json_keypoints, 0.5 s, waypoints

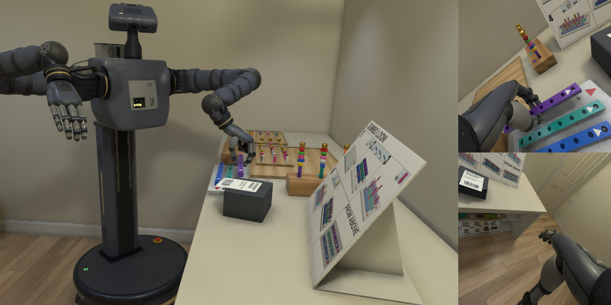R 415 -400 207, 0 0 -100, 98 -18 0, 96, tips 15 -30 113, 21 123 113, 4 124 114, -13 124 110, -29 118 91. L 558 103 68, 2 -1 -100, -73 -69 -1, 15, tips 15 -31 125, 24 -60 126, 6 -61 125, -10 -42 60, -22 -40 55. Base. Camera 1311 -761 410, -66 70 -26, 72 69 4
{"right": {"points": [414.9, -400.2, 326.6, 357.9, -390.2, 206.6, 472.0, -410.7, 206.7], "thumb": [14.9, -29.9, 112.7], "index": [21.3, 122.9, 113.3], "middle": [4.2, 124.0, 114.4], "ring": [-12.6, 124.1, 110.0], "little": [-28.9, 118.4, 91.1]}, "left": {"points": [555.0, 103.7, 188.1, 545.1, 91.0, 67.9, 570.6, 115.1, 68.4], "thumb": [15.1, -30.7, 124.6], "index": [24.1, -60.5, 125.5], "middle": [6.0, -61.2, 125.0], "ring": [-10.1, -41.5, 60.1], "little": [-21.8, -40.4, 54.5]}, "base": [0.0, 0.0, 0.000]}

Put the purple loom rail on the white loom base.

{"right": {"points": [415.0, -399.4, 326.9, 358.0, -389.5, 206.9, 472.1, -410.0, 207.0], "thumb": [14.8, -30.2, 112.5], "index": [21.3, 123.4, 112.8], "middle": [4.3, 123.5, 114.2], "ring": [-12.5, 123.9, 110.5], "little": [-29.2, 119.6, 89.8]}, "left": {"points": [554.3, 101.7, 167.7, 546.6, 90.2, 47.5, 570.0, 112.0, 48.1], "thumb": [15.1, -32.6, 123.9], "index": [23.1, -59.6, 124.9], "middle": [5.9, -60.1, 125.0], "ring": [-10.0, -41.0, 63.1], "little": [-20.6, -40.1, 56.7]}}
